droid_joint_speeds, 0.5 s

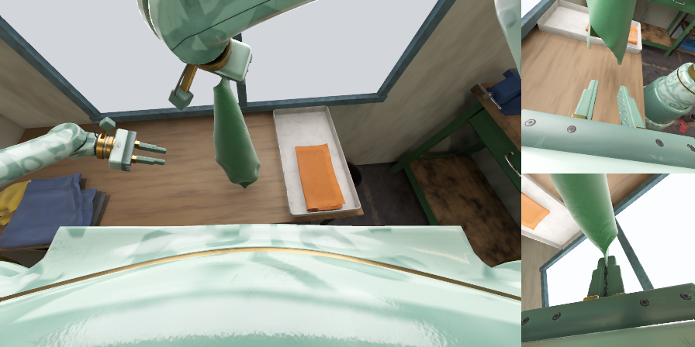R joints 111 -1 -103 101 100 -99 -25, 444 72 1286, 62 -1 -78, 27 94 20, 2. L joints 40 65 -71 77 165 -70 -92, 393 310 1036, 9 -85 -51, -99 -11 0, 30. Torso joints 538. Base. Head 0 64. Camera 81 0 1554, 44 0 -90, 0 -100 0

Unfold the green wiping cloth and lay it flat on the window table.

[-0.02, 0.01, -0.05, 0.15, -0.28, -0.01, -0.32, 0.98, -0.25, -0.05, 0.35, -0.02, 0.00, -0.14, 0.06, 0.73, 0.000, 0.000, 0.000, 0.000, 0.00, 0.00]
